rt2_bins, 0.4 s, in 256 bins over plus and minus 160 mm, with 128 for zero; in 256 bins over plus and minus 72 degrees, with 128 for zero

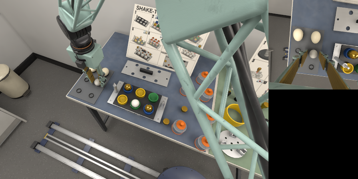R 766 -360 40, 0 0 -100, -100 0 0, 56. Base. Camera 404 -31 680, 20 -47 -86, -92 -39 0

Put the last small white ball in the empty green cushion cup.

0 128 128 128 128 128 128 202 128 128 128
